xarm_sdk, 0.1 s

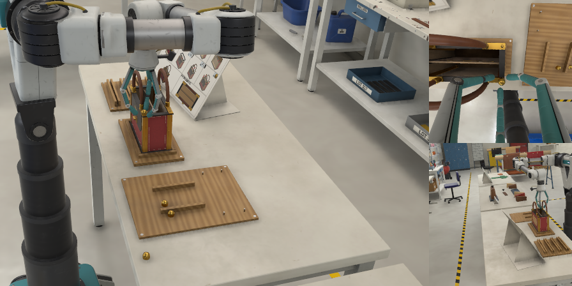R 317 40 159, 0 0 -100, -59 -81 0, 32, tips 0 -23 199, 20 12 199, -20 11 199. Base. Camera -138 -1256 909, 41 75 -53, 90 -43 8
arm.set_servo_cartesian([316.7, 40.3, 158.7, -179.8, 0.1, -36.1])
arm.set_gripper_position(157)
arm.move_thumb(0.0, -22.7, 199.5)
arm.move_index(19.5, 11.6, 199.5)
arm.move_middle(-19.6, 10.8, 199.3)
base.move(0.0, 0.0, 0.0)

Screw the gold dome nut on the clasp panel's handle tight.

arm.set_servo_cartesian([316.1, 38.0, 157.1, -179.8, 0.2, -41.9])
arm.set_gripper_position(155)
arm.move_thumb(0.0, -22.6, 199.2)
arm.move_index(20.0, 11.4, 199.4)
arm.move_middle(-19.7, 10.9, 199.3)
